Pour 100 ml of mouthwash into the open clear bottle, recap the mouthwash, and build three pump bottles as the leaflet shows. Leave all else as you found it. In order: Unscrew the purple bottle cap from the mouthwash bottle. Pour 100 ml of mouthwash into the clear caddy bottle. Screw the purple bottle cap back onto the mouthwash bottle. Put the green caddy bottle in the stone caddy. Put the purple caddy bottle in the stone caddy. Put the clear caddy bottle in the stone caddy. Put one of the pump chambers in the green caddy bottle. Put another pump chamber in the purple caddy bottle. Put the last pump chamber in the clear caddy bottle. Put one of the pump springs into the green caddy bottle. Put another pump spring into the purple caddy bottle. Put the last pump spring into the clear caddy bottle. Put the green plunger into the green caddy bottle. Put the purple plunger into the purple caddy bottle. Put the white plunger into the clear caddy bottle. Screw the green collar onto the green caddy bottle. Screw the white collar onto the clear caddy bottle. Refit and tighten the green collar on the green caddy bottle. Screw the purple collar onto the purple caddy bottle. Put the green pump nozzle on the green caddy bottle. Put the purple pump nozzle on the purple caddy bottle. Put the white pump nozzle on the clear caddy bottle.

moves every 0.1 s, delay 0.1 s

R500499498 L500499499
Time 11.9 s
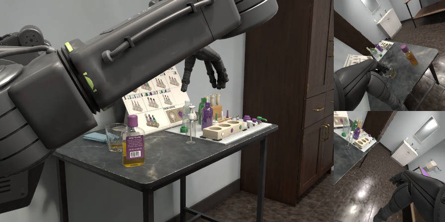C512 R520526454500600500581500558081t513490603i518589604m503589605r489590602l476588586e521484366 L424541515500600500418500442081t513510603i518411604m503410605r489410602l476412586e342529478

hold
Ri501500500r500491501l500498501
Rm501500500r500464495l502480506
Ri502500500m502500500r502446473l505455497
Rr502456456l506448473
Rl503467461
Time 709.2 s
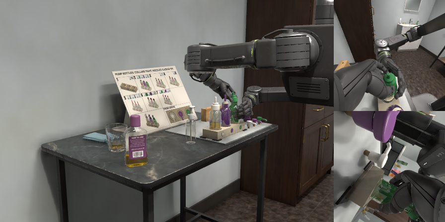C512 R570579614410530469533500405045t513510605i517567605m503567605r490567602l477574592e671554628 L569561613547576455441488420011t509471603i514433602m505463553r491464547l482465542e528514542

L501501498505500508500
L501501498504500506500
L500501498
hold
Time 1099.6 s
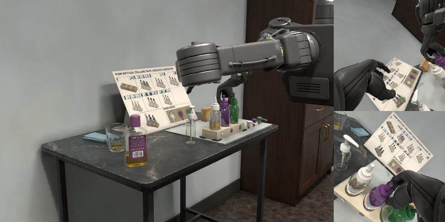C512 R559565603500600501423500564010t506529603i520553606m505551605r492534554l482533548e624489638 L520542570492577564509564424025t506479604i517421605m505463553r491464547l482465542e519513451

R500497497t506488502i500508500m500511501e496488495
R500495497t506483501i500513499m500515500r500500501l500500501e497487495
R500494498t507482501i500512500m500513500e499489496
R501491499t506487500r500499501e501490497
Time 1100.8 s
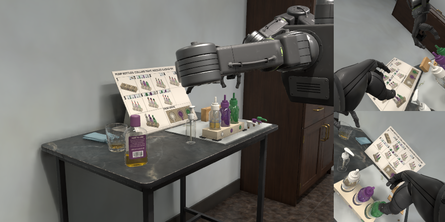C512 R569544610500600501413500549045t513510604i520568605m505568605r492533555l482533550e649478641 L520542570492577564509564424025t506479604i517421605m505463553r491464547l482465542e519513451

R544522535500476500500
R543534534500476500500e575551501
R543541534500476500500e570556494
R544545534500476500500e564553487
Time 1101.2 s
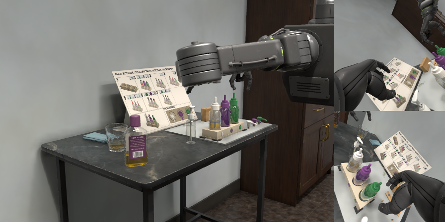C512 R582553622500600500403500523045t513510604i520568605m505568605r492533555l482533550e674494642 L520542570492577564509564424025t506479604i517421605m505463553r491464547l482465542e519513451

R544545535501476500500e556545483
R544545535501476500500
R544545535501477500500
R542543533501478500500
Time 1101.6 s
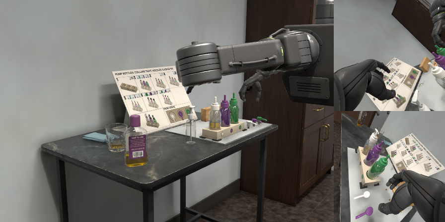C512 R596568633500600500400500497045t513510604i520568605m505568605r492533555l482533550e691506637 L520542570492577564509564424025t506479604i517421605m505463553r491464547l482465542e519513451

R536538529501480500500
R529530523501484500500
R519519515501489500500
hold
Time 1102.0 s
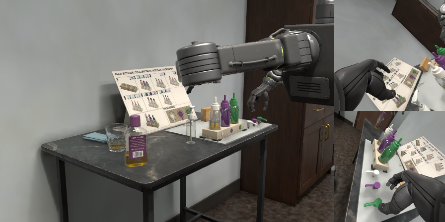C512 R606578642500600500402500478045t513510604i520568605m505568605r492533555l482533550e696509634 L520542570492577564509564424025t506479604i517421605m505463553r491464547l482465542e519513451

hold
hold
hold
hold
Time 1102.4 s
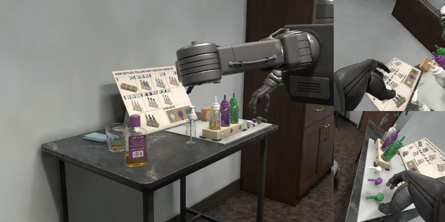C512 R606579642500600500403500476045t513510604i520568605m505568605r492533555l482533550e696509634 L520542570492577564509564424025t506479604i517421605m505463553r491464547l482465542e519513451

hold
hold
hold
hold
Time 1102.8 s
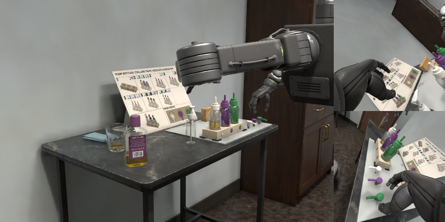C512 R606579642500600500403500476045t513510604i520568605m505568605r492533555l482533550e696509634 L520542570492577564509564424025t506479604i517421605m505463553r491464547l482465542e519513451

hold
hold
hold
hold
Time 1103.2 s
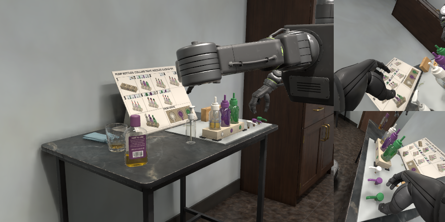C512 R606579642500600500403500476045t513510604i520568605m505568605r492533555l482533550e696509634 L520542570492577564509564424025t506479604i517421605m505463553r491464547l482465542e519513451

R501508499t500501500i500499500m500499500
R501516499t501515498i499493499m500493498r500500499l501500499
R501521499500500499500t500502500i500498500m500498500r500501500l501500500
R501520499t500510499i499494499m500495499
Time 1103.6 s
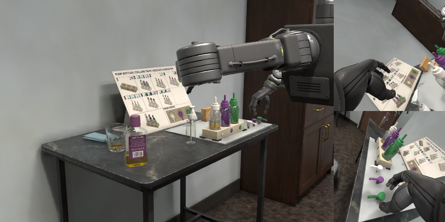C512 R606583642500600500403500476032t513519604i520563605m505563604r492534555l482533549e694509635 L520542570492577564509564424025t506479604i517421605m505463553r491464547l482465542e519513451

R501514499t499496501i500500501m500500501r500500501
hold
hold
Rt500498500i500501500
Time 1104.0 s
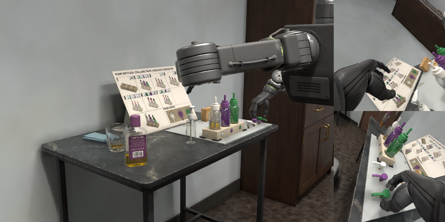C512 R607587642501600500403501476036t512515605i520563606m505563605r492534556l482533550e693510636 L520542570492577564509564424025t506479604i517421605m505463553r491464547l482465542e519513451

hold
hold
hold
hold
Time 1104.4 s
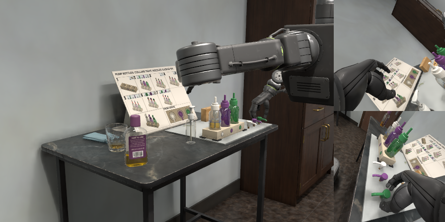C512 R607587642501600500403501476036t512515604i520564606m505563605r492534556l482533550e693510636 L520542570492577564509564424025t506479604i517421605m505463553r491464547l482465542e519513451

R500500499
hold
hold
R500499499
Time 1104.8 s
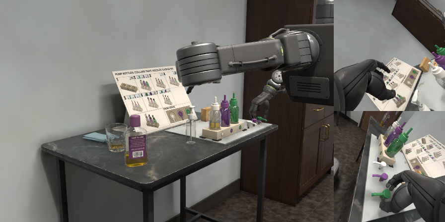C512 R607587642501600500403501476036t512515604i520564606m505563605r492534556l482533550e693510636 L520542570492577564509564424025t506479604i517421605m505463553r491464547l482465542e519513451

hold
hold
hold
hold
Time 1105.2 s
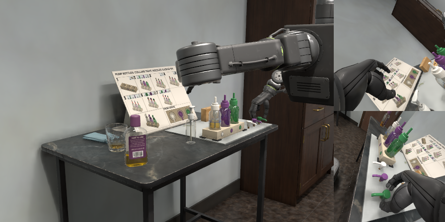C512 R606587642501600500403501476036t512515604i520564606m505563605r492534556l482533550e693510636 L520542570492577564509564424025t506479604i517421605m505463553r491464547l482465542e519513451

hold
hold
hold
hold
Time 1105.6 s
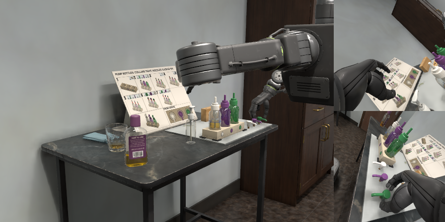C512 R606587642501600500403501476036t512515604i520564606m505563605r492534556l482533550e693510636 L520542570492577564509564424025t506479604i517421605m505463553r491464547l482465542e519513451

hold
hold
hold
hold
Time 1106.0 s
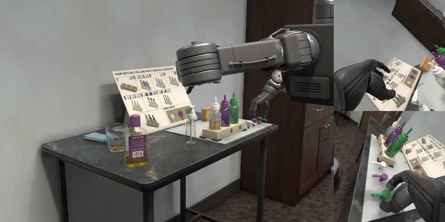C512 R606587642501600500403501476036t512515604i520564606m505563605r492534556l482533550e693510636 L520542570492577564509564424025t506479604i517421605m505463553r491464547l482465542e519513451

hold
hold
hold
hold
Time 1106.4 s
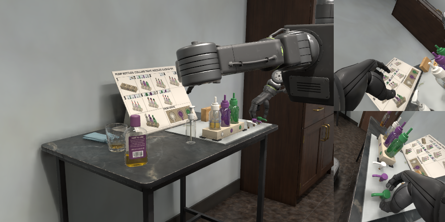C512 R606587642501600500403501476036t512515604i520564606m505563605r492534556l482533550e693510636 L520542570492577564509564424025t506479604i517421605m505463553r491464547l482465542e519513451

hold
hold
hold
hold
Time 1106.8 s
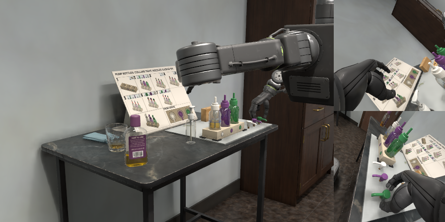C512 R606587642501600500403501476036t512515604i520564606m505563605r492534556l482533550e693510636 L520542570492577564509564424025t506479604i517421605m505463553r491464547l482465542e519513451

hold
hold
hold
hold
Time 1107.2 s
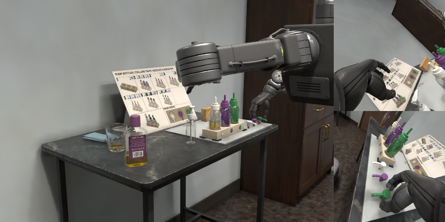C512 R606587642501600500403501476036t512515604i520564606m505563605r492534556l482533550e693510636 L520542570492577564509564424025t506479604i517421605m505463553r491464547l482465542e519513451

hold
hold
hold
hold
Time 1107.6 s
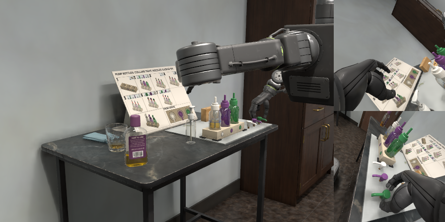C512 R606587642501600500403501476036t512515604i520564606m505563605r492534556l482533550e693510636 L520542570492577564509564424025t506479604i517421605m505463553r491464547l482465542e519513451

hold
hold
hold
hold
